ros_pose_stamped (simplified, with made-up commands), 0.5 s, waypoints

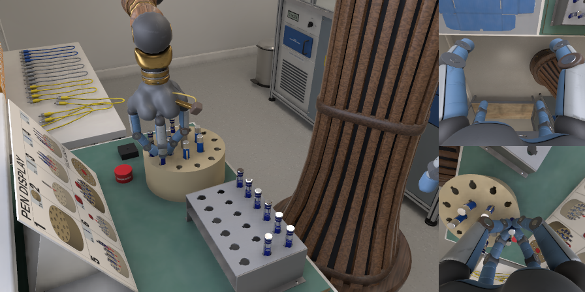R 619 -364 952, 0 0 -100, 65 -76 0, 9, tips 0 -14 178, 14 -1 178, 0 14 178, -14 0 178. L 701 293 1149, 0 0 -100, 20 -98 0, 195, tips 0 110 179, 110 0 179, 0 -110 179, -110 0 179. Camera 1229 142 1482, -72 -41 -56, -50 87 1
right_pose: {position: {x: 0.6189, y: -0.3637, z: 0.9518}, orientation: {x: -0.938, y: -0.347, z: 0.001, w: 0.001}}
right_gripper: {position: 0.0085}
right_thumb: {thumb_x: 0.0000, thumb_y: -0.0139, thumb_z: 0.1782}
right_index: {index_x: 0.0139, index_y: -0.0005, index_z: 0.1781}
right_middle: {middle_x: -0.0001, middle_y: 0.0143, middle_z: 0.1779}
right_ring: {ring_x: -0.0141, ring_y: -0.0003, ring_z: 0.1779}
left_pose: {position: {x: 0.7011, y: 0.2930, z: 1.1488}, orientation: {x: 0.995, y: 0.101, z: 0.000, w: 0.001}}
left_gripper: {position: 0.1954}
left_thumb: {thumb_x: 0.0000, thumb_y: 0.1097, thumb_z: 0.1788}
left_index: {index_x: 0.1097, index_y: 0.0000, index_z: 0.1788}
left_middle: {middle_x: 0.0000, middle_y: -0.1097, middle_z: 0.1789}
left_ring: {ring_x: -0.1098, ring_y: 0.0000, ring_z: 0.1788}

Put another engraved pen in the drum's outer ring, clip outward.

right_pose: {position: {x: 0.6187, y: -0.3634, z: 0.9430}, orientation: {x: -0.938, y: -0.347, z: 0.000, w: 0.001}}
right_gripper: {position: 0.0000}
right_thumb: {thumb_x: 0.0000, thumb_y: -0.0069, thumb_z: 0.1743}
right_index: {index_x: 0.0031, index_y: -0.0004, index_z: 0.1725}
right_middle: {middle_x: -0.0002, middle_y: 0.0037, middle_z: 0.1725}
right_ring: {ring_x: -0.0042, ring_y: -0.0010, ring_z: 0.1721}
left_pose: {position: {x: 0.7008, y: 0.2935, z: 1.1488}, orientation: {x: 0.995, y: 0.097, z: 0.001, w: -0.002}}
